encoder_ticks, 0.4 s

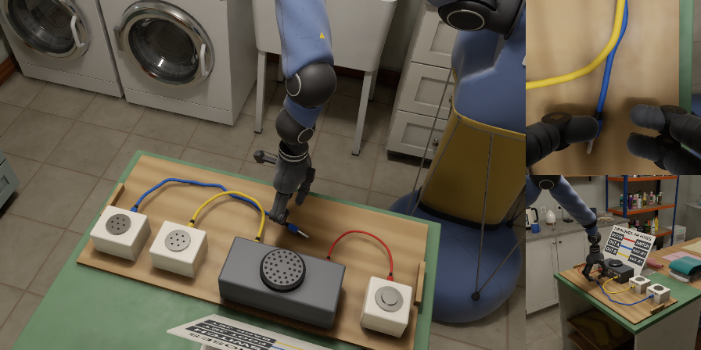R joints -28 132 7 122 -47 17 -33, 604 -497 909, 2 0 -100, -100 9 -2, 26, tips 0 -25 159, 15 24 160, -15 24 161. Torso joints 602. Base. Camera 1268 -310 1858, -60 -23 -77, -36 93 1
1731,3550,2128,3431,1509,2237,1672,26,0,-25,159,15,24,160,-15,24,161,602,0,0,2048

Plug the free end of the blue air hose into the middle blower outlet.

1686,3558,2150,3415,1525,2226,1693,27,0,-25,159,15,24,160,-15,24,160,602,0,0,2048
